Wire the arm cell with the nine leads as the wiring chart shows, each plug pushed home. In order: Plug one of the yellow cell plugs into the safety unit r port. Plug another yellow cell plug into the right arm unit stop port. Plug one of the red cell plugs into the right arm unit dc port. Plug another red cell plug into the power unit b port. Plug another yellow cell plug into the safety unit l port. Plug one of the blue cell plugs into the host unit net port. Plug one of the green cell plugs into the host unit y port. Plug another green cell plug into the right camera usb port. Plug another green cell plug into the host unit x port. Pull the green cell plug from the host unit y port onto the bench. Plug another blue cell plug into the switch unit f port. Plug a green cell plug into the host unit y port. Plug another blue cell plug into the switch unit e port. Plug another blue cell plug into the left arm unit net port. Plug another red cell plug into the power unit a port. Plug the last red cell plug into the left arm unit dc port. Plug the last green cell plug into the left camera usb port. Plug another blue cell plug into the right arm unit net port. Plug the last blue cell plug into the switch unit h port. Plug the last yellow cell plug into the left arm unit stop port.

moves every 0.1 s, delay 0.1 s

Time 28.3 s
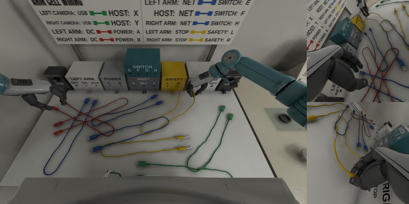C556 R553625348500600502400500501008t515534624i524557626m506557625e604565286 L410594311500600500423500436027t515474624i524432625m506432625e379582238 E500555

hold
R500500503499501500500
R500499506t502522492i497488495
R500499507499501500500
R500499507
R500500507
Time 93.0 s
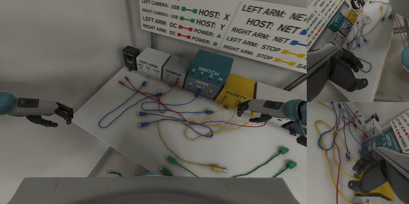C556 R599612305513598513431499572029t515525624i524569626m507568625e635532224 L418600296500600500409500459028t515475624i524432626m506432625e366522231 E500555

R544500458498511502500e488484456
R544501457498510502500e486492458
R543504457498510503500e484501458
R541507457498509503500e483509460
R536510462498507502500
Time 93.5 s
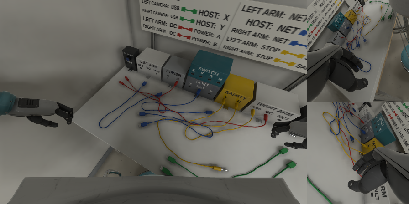C556 R622613282510599507447499585029t515525624i524569626m507568625e628526200 L418600296500600500409500459028t515475624i524432626m506432625e366523231 E500555

R530513467498506501500
R523514474499504501500
R516512482499503500500
R509508491
R503503497
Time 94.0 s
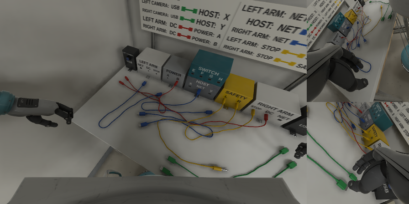C556 R637619265507600504456499590029t515525624i524569626m507568625e623532188 L418600296500600500409500459028t515475624i524432626m506432625e366522231 E500555

R500500500500500500500
hold
R500502500i500499499m500501500
R500515501500501500500m500500501
R501528502500502500500
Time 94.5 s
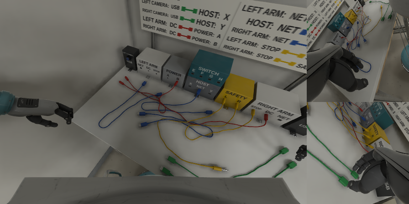C556 R637623265507600504457500590028t515525624i523568625m507569625e623534189 L418600296500600500409500459028t515475624i524432626m506432625e366522231 E500555

R501529502m500499500
R500523501i500500501
R500517500
R500512499t500502500i500499500m500497500
R500506499t500504500i500494500m500495500
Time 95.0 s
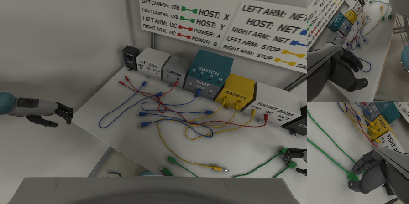C556 R638634265508600504458500591028t515525624i523568626m507568625e625540192 L418600296500600500409500459028t515475624i524432626m506432625e366522231 E500555

R500502500t500504500
Rt500504500m500495500
Rt500504500i500493499m500495500
Ri500493499m500495500
Rt500504500m500495500
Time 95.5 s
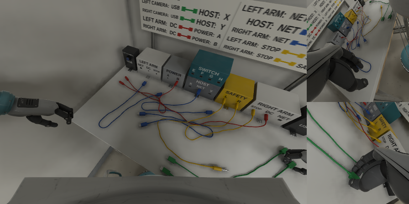C556 R638634265507600504458499591015t515530624i524560625m507560625e625541192 L418600296500600500409500459028t515475624i524432626m506432625e366522231 E500555

Rt500503499i500499499m500498499
Rt501513496i499495498m499495497
Rt502522492i498491496m499491495
R500501499t503524491i498489496m499489495
Ri498488496
hold
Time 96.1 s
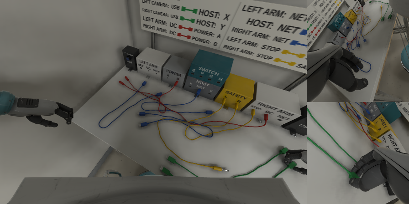C556 R638634265508600504458499591012t515533624i524559625m506559625e625541192 L418600296500600500409500459028t515475624i524432626m506432625e366522231 E500555

hold
R500493499
R500483500
R497473503500499500500
R493468506500497500500
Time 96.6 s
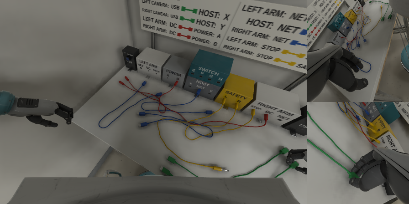C556 R637631265508600504458500591012t515533624i524559625m506559625e625539191 L418600296500600500409500459028t515475624i524432626m506432625e366522231 E500555

R486468512500495500500
R479472519500494500500
R473481526500493500500
R469490530500493500500
R468496531500492500500
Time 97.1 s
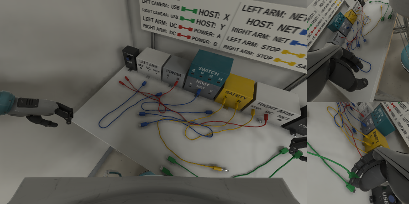C556 R629616273508600504450500586012t515533624i524559625m506559625e626530194 L418600296500600500409500459028t515475624i524432626m506432625e366522231 E500555

R467499531500492501500
R467500531500491501500
R467500531500491500500
R467500531500491500500
R467499530501491500500
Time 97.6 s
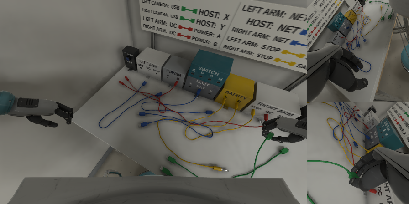C556 R611615290507600505437500578012t515533624i524559625m506559625e633529211 L418600296500600500409500459028t515475624i524432626m506432625e366522231 E500555

R466499530501491500500
R466500531500491500500
R467500532500491500500
R468499532500491500500
R468500531500491500500
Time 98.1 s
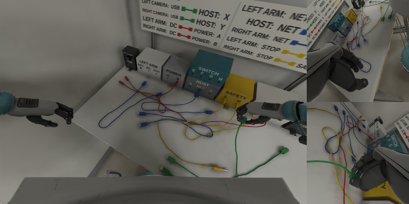C556 R593615307506600506425500566012t515533624i524559625m506559625e636537230 L418600296500600500409500459028t515475624i524432626m506432625e366522231 E500555

R467501531500492500500
R467500532501492500500
R467501532501493500500
R470505533501493500500
R475509534500494500500
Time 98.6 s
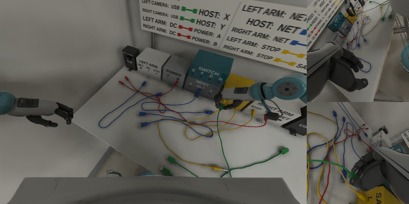C556 R576616324505600507416500554012t515533624i524559625m506559625e632547252 L418600296500600500409500459028t515475624i524432626m506432625e366522231 E500555

R485514532500495500500
R495517527501497500500
R502517519
R504514513
R503508507500500500500
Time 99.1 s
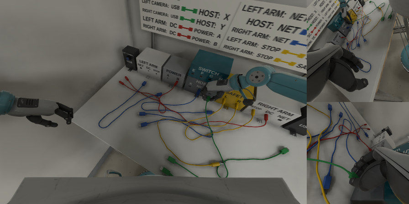C556 R569623339504600507412500547012t515533624i524559625m506559625e624555267 L418600296500600500409500459028t515475624i524432626m506432625e366522231 E500555

hold
hold
hold
hold
R502499502502501499500
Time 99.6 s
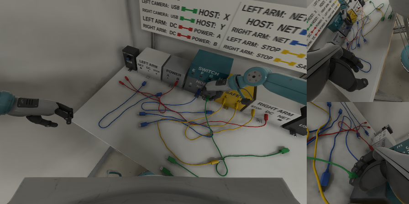C556 R570625341504600507412500547012t515533624i524559625m506559625e623557268 L418600296500600500409500459028t515475624i524432626m506432625e366522231 E500555

R504499504503501499500
R504499505e500496501
R504500505
R503499506
R503500505
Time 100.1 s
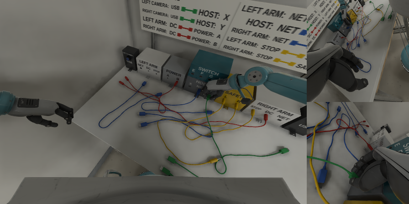C556 R572625343505599510412500548012t515533624i524559625m506559625e623556269 L418600296500600500409500459028t515475624i524432626m506432625e366523231 E500555

R502500504t502522492
hold
hold
hold
hold
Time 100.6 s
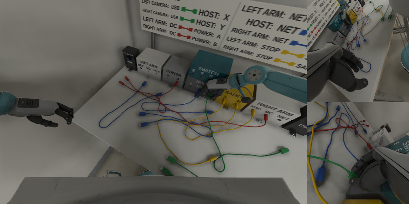C556 R572625344505599510412500547012t516533624i524559625m506559625e623556270 L418600296500600500409500459028t515475624i524432626m506432625e366523231 E500555

hold
hold
R504499504t501526490i497486495m499487494
R506498507t502530486i497484493m499485492
R508499510501499500500t502530486i497483493m499484492
R509499510
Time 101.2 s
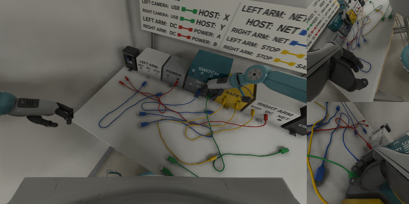C556 R573625345505599509412500547011t516534624i524560625m506559625e623556270 L418600296500600500409500459028t515475624i524432626m506432625e366523231 E500555

R508499509
hold
R506499506501501499500
hold
hold
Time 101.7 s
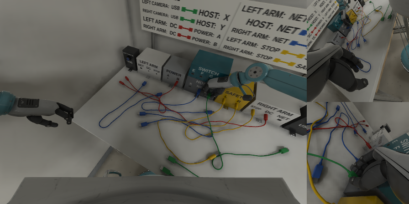C555 R574625346504600509411500546011t517534623i525560625m507560625e622557271 L418600296500600500409500459028t515475624i524432626m506432625e366523231 E500555

R502499500
R499500496t499529487
R499500495
Rt500523491i497487495m499487494
R500499499t501508498i499496499m500495498
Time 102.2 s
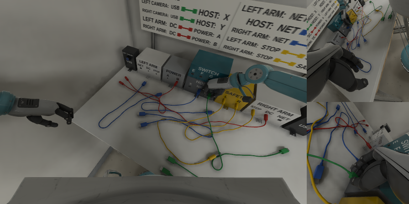C556 R573625344505599510412500547011t514534623i525559625m507560625e622556269 L418600296500600500409500459028t515475624i524432626m506432625e366523230 E500555

R500498500t502500500i500501500m500500499
R498489496t502499500i500502500m500501500
R495478491t501499500i500503500m500502500
R490470481500502500500t501498500i500503500m500502500
R488469471500504500500t500493500i500507500m500507500
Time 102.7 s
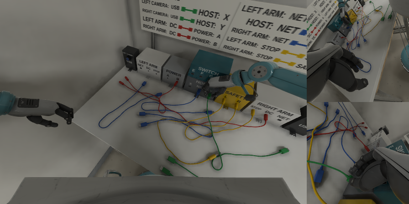C556 R572619342505599510412500547015t516532624i525562625m507562626e624554268 L418600296500600500409500459028t515475624i524432626m506432625e366523231 E500555

R499478460499506500500m499506500
R514488453499508500500i499504500
R532496454499510501500
R544500460499511501500
R551503465499512501500t499500501
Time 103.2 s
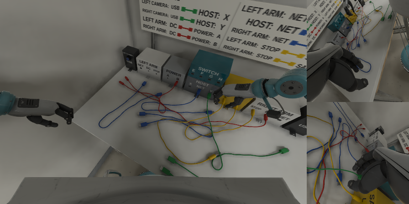C556 R581610318506599509421500561028t516525624i524568625m506568626e635543243 L418600296500600500409500459028t515475624i524432626m506432625e366523231 E500555

R552503467499512500500
R553502467499512500500e501479450
R553502467499513500500
R553503467500513501500
R553504467500512500500
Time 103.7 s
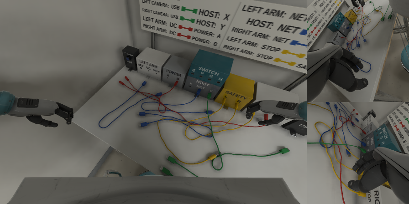C556 R609611300507600507437499578028t515526625i524568625m506568626e634531217 L418600296500600500409500459028t515475624i524432626m506432625e366522231 E500555

R552505466499512500500
R550507466499511500500
R544511468499509500500
R536514471500507500500
R526515477500505500500
